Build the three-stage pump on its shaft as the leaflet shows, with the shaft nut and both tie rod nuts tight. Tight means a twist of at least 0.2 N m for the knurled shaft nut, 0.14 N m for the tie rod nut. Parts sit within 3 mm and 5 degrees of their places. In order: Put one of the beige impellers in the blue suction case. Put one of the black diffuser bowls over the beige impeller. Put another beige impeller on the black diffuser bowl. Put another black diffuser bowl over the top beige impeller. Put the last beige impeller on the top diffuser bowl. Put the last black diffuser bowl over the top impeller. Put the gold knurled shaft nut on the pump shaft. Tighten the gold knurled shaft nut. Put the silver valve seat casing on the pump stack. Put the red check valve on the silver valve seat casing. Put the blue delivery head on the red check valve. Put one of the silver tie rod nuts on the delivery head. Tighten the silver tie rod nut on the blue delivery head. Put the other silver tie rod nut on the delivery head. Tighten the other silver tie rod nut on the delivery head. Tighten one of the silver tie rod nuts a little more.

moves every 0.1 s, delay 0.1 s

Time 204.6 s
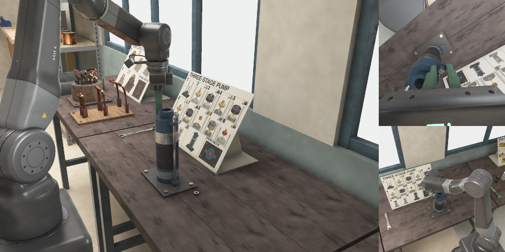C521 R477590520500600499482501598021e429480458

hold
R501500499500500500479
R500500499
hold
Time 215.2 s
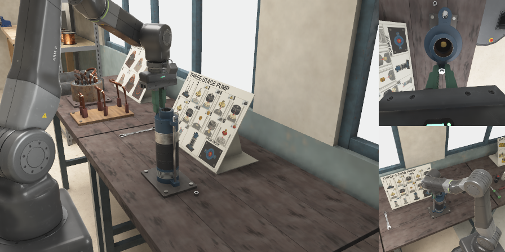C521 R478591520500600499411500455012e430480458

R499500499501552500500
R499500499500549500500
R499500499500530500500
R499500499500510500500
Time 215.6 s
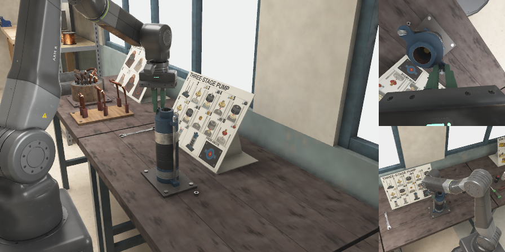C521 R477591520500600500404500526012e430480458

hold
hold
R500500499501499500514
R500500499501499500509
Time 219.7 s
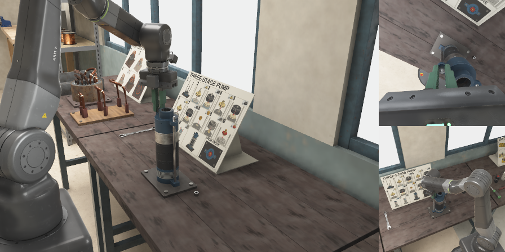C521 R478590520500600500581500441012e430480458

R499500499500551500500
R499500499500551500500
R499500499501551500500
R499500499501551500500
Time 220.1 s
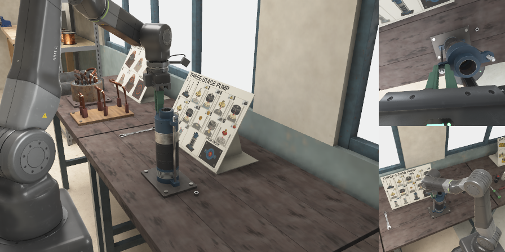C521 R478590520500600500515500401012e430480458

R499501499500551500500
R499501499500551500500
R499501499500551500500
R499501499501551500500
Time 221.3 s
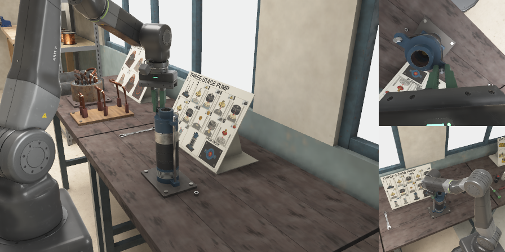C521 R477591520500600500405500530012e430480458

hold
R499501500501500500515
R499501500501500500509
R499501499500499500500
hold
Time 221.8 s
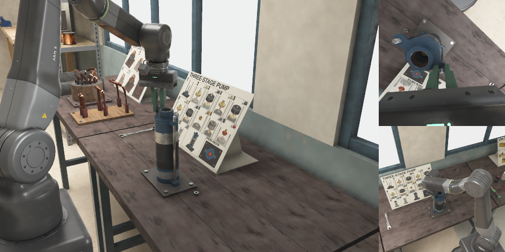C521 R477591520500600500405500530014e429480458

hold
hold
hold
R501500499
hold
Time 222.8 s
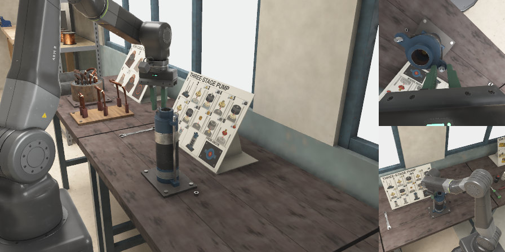C521 R478587520500600500404500529021e429479456

R511472491502495500500
R524482482503491500500
R535494474503486499500
R540500470504483499500
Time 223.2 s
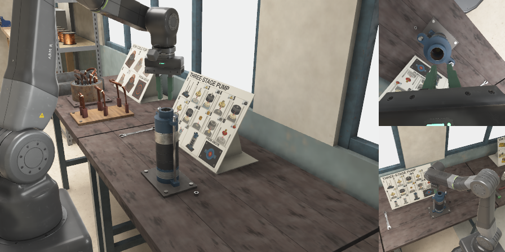C521 R487579513501600504401500516021e430478450

R540501469504483500500
R537504470504483500500
R533510471504483500505
R527518472504483500500
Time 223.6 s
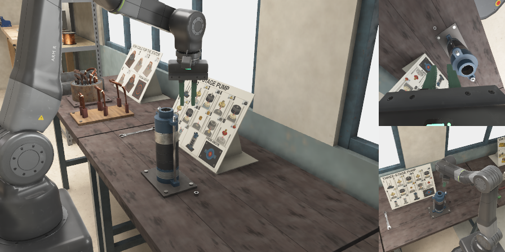C521 R504581500498599510401499489021e437479447

R520526474504483500500
R512536476504483501500
R506543478504483501500
R502546479503484501500
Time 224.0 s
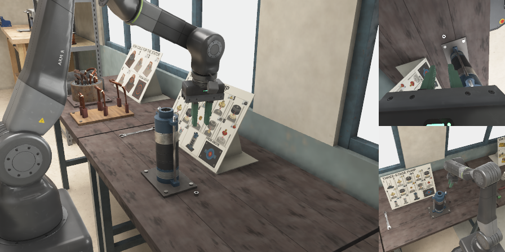C521 R510596490493599516407500464026e447482448

R499546481503485501500
R498547486502488501500
R497548492501492500500
R496549498501496500500
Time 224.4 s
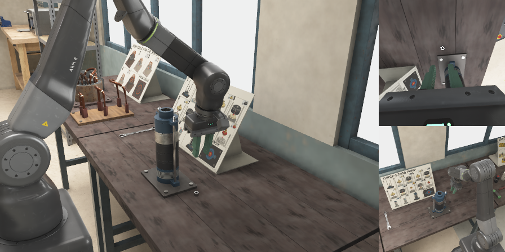C521 R509617484489598517415500447026e459489453

R496548502
R496543503
R497535503
R498526502
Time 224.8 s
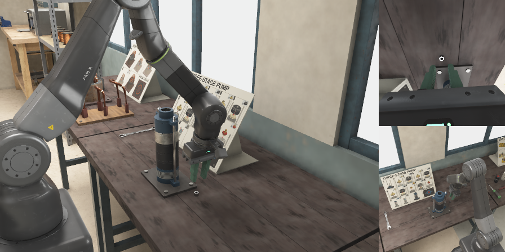C521 R508636486488598517416500446026e469499461

R498518500
R499509499
R500503499
hold
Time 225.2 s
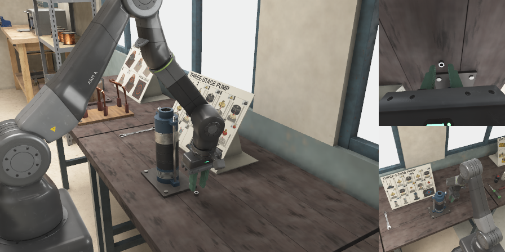C521 R507640486489598518416500446026e472502463

hold
R499504500500500500496
R499508501
R499512501500499500500
R499514501500499500506
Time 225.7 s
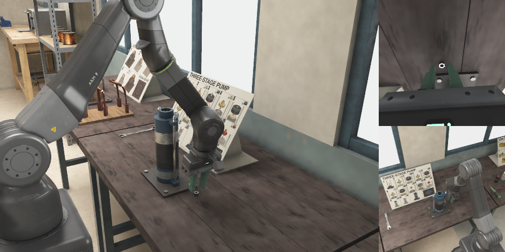C521 R507643487489598517416500446022e473504464

R499512500
R499508500
R499505499
hold
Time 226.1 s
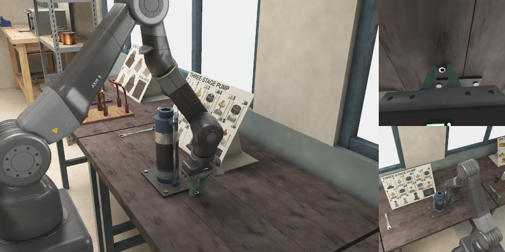C521 R507647487489598517416500446022e475506466

hold
R500500499500500500478
hold
hold
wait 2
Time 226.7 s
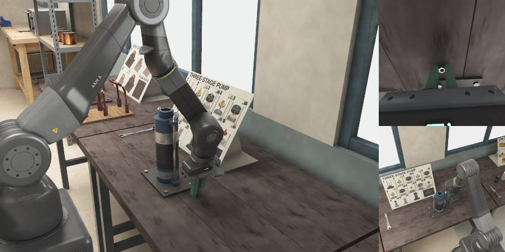C521 R507647488489598517416500446012e475506466

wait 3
R501493497
R501483496
R502474495
R503468495
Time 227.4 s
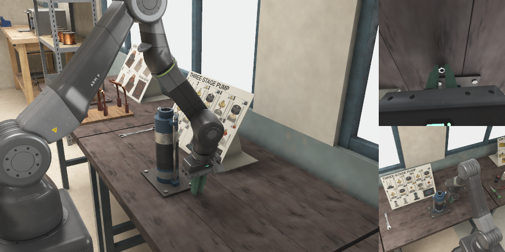C521 R507642487489598517416500446012e472501463

R503462494
R503457493500499500500
R503455494500497500500
R502456496500494500500
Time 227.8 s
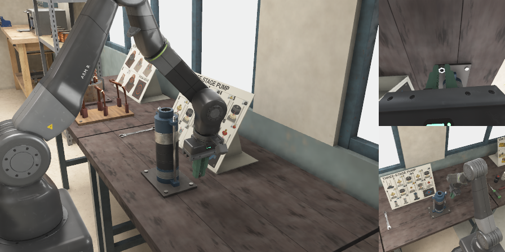C521 R509624484489598517417500445012e462491455

R500458498500489500500
R499460499500485501500
R499465500500483501500
R498471501500482500500
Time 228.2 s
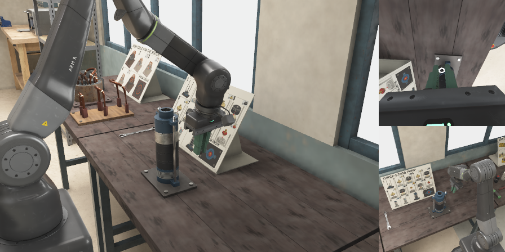C521 R509605484486598515428500430012e453485449

R497474501500482500500
R497476502500482500500
R498476502500482501500
R498477502500482501500
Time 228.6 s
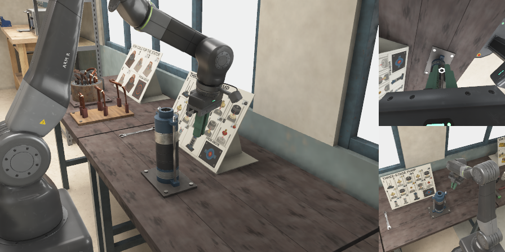C521 R508593485482598510450500413012e449483448

R497479501500482500500
R496481501500482500500
R495484502501482500500
R495488502500482500500
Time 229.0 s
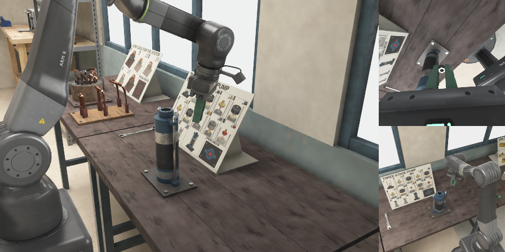C521 R506584487480598505476500403012e446481447

R495490502500482500500
R494492503500482500500
R493493503500482500500
R493495502500482500500
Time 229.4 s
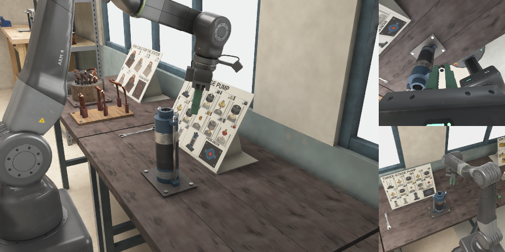C521 R504579488480598499505500400012e443481448

R493496502500482501500
R493497503500482501500
R494497504500482500500
R493498503500482500500
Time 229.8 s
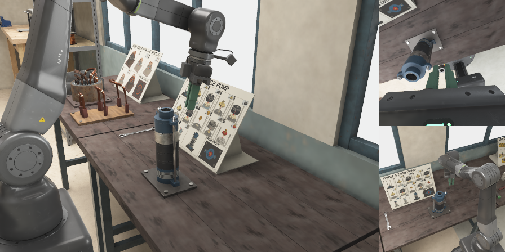C521 R501577490480598493532500405012e441480449

R493499503500482500500
R492499503501482500500
R492500503501482500500
R493500503500482500500
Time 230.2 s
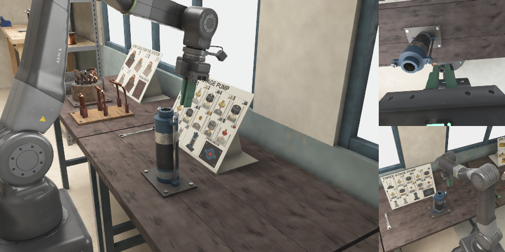C521 R498576492483598488557500418012e439480450

R493500503500482500500
R493500503500482500500
R493499504500482500500
R493499504500482500500
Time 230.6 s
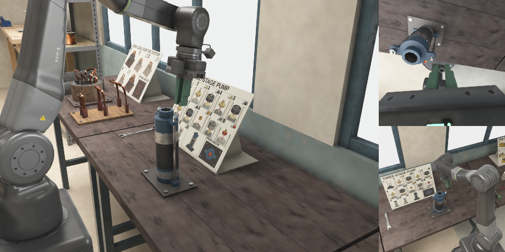C521 R495576495487598484578500437012e437479451

R492500503500482500500
R492500503500483500500
R493500503500485500500
R495501502501488500500
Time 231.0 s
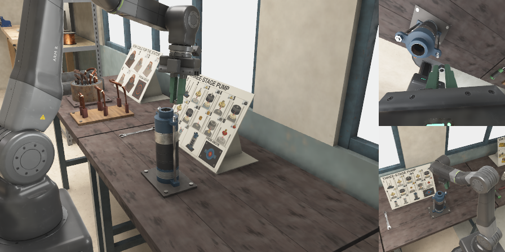C521 R491576497492598480592500460012e434479451

R497504501501491500500
R498506500500495500500
R499505499500498500500
R500502499
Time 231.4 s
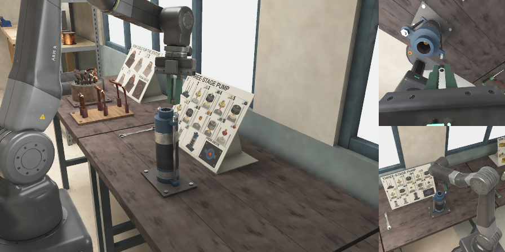C521 R490577498494598480596500471012e433479452

hold
hold
R500504498
R500509498
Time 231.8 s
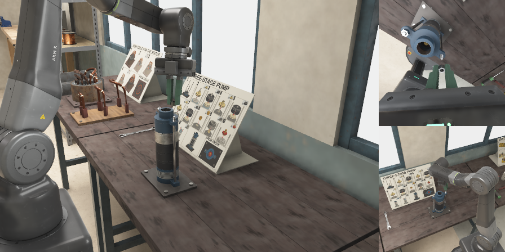C521 R490578498494598480596500472012e433479452

R500512498
R501513498
R501513498
R500512498
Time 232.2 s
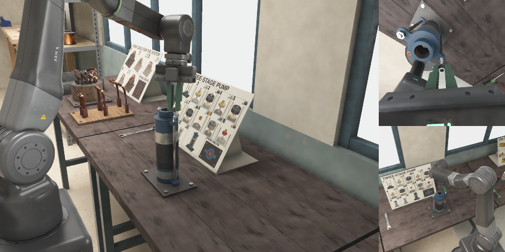C521 R490584498494598480596500472012e435480454

R500508499
R500505499
R500504498
R499504498
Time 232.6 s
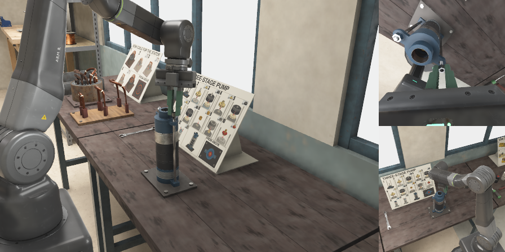C521 R490586498494598480596500472012e436480455

R500504499
R500505499
R500504499
R500504498
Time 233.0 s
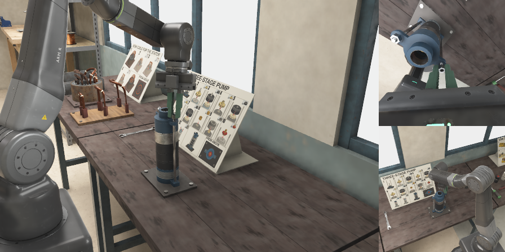C521 R490588498494598480596500472012e436481456

R500503498
R500502499
hold
hold
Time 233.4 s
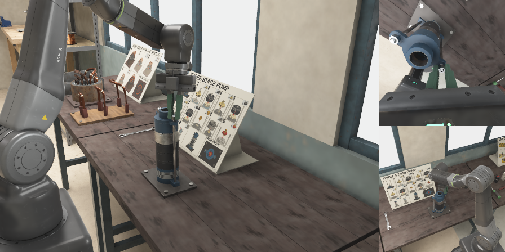C521 R490589498494598480596500472012e436481456

R500501498
hold
R500500499500500500515
R500500499500500500509
hold
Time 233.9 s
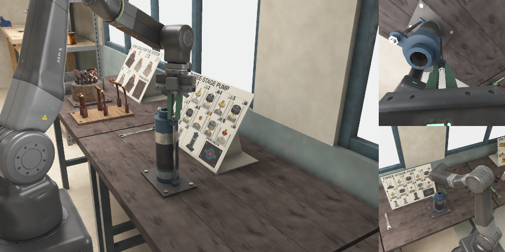C521 R490589498494598480596500472012e436481456

hold
hold
hold
hold
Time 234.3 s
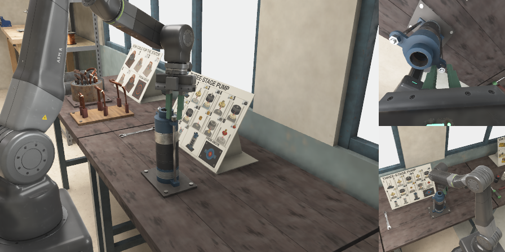C521 R490589498494598480596500472021e436481456

hold
R500501498504496499500
R501502499508492498500
R500501498509491498500
R500502499509491498500
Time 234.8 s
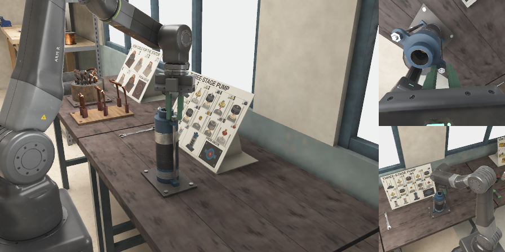C521 R490589498498599489598500481021e434479452

R500502499509491499500
R500502500508492499500
R500501499505495499500
hold
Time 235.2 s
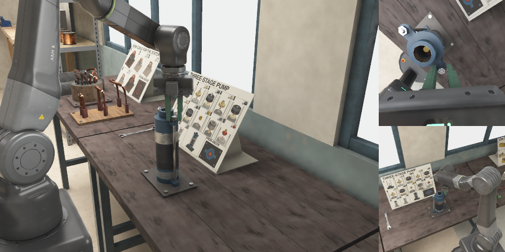C521 R490590498500600500600500492021e432478449

hold
hold
R500501499500479500500
R500501499500458500500
R500500499500451500500
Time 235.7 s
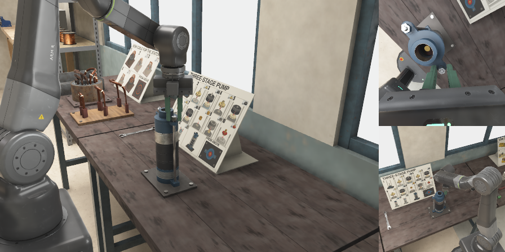C521 R490590498500600500599500515021e432478449

R500500498500451500500
R500500498500451500500
R500501498500451500500
R500501499500452500500
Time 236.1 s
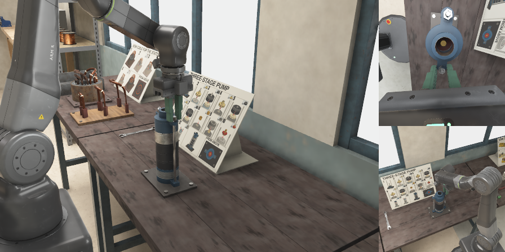C521 R490590498500600500562500579021e432478448

R500501499500452500500
R500500499500451500500
R500500498500454500500
R500501498500472500500
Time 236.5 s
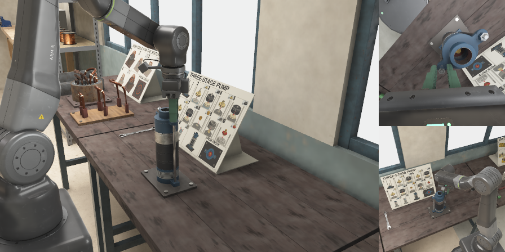C521 R490590498500600500492500600021e432478448

hold
R500501499500499501500
hold
R501500498
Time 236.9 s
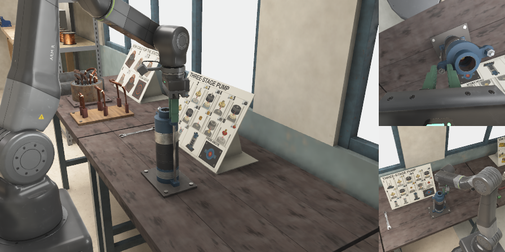C521 R490590498500600500476500597021e433478449

R501500498501500500479
hold
hold
hold
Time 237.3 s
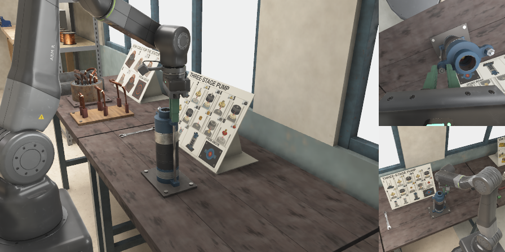C521 R490590498500600500476500597012e433478448

hold
hold
R500500498500522500500
R500500498499545500500
R500501498499552500500
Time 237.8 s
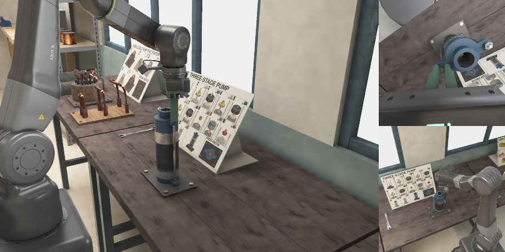C521 R490590498500600500510500599012e433478448

R500501498500552500500
R500501499500552500500
R500501499500552500500
R500501499500552500500
